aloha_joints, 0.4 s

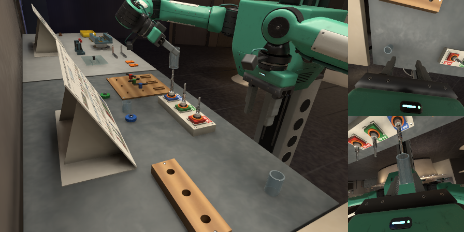R joints 95 43 -92 101 -33 104 -100, 427 -161 227, -79 21 -58, -26 -97 0, 37. L joints 93 67 -80 129 -81 99 -118, 435 299 184, 0 0 -100, 0 -100 0, 57. Torso joints 583. Base. Camera 888 658 453, -45 -76 -48, -88 47 7
[1.629, 1.175, -1.391, 2.243, -1.410, 1.733, -2.061, 0.52, 1.664, 0.753, -1.606, 1.769, -0.568, 1.818, -1.738, 0.34, 0.583, 0.000, 0.000, 0.000]

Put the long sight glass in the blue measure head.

[1.629, 1.175, -1.391, 2.242, -1.410, 1.733, -2.060, 0.52, 1.646, 0.759, -1.609, 1.773, -0.586, 1.813, -1.750, 0.25, 0.583, 0.000, 0.000, 0.000]
